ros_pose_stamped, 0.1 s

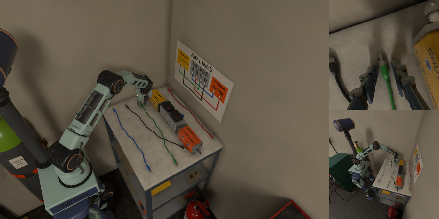R 559 395 884, 2 34 -94, 100 -4 0, 32. Base. Camera 132 -599 1947, 37 59 -72, 86 -51 2
pose: {position: {x: 0.5586, y: 0.3951, z: 0.8845}, orientation: {x: -0.710, y: -0.682, z: -0.127, w: 0.119}}
gripper: {position: 0.0315}
base: {forward: 0.0000, left: 0.0000, turn_left: 0.000}

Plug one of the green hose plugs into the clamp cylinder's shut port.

pose: {position: {x: 0.5586, y: 0.3961, z: 0.8825}, orientation: {x: -0.710, y: -0.682, z: -0.127, w: 0.119}}
gripper: {position: 0.0005}
base: {forward: -0.0001, left: -0.0002, turn_left: 0.000}
